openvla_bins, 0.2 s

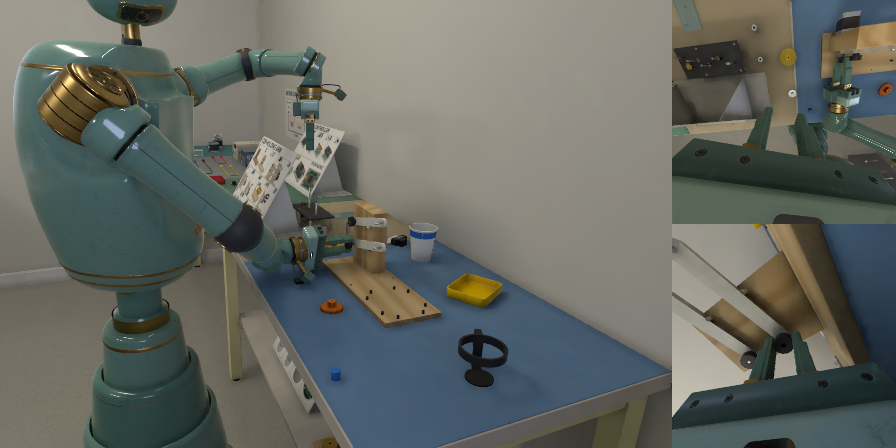R 29 52 1232, 92 -10 38, -15 80 58, 23. L -71 -217 1302, -2 95 30, 5 30 -95, 32. Base. Camera 486, 2 -95 -30

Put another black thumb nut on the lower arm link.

133 128 130 128 128 128 41 128 128 128 128 128 128 75 128 128 128
